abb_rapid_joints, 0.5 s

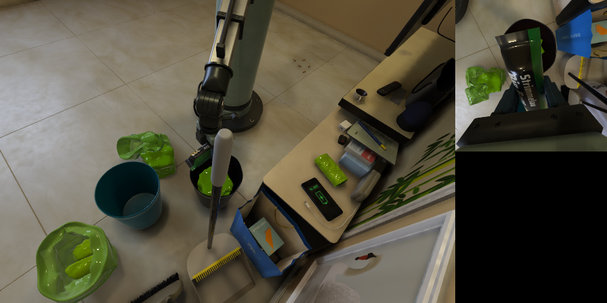R joints 11 64 120 121 2 -65 41, 703 -121 461, -1 4 -100, 80 59 2, 50. Camera 1148 -126 1097, -57 9 -82, 0 99 11
MoveAbsJ [11.2,64.3,119.9,120.9,2.4,-65.1,41.3], vmax, fine, tool0;
g_MoveTo 49.6;

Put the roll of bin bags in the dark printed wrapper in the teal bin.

MoveAbsJ [20.9,66.5,157.4,158.3,4.5,-72.3,33.6], vmax, fine, tool0;
g_MoveTo 39.6;
